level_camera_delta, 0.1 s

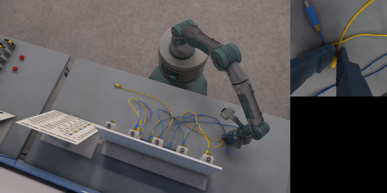R 381 1419 317, -39 92 7, -67 -34 66, 9. Base. Camera 1437, -4 93 37, 100 5 0

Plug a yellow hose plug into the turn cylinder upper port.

R500480500500500500492 B500500500
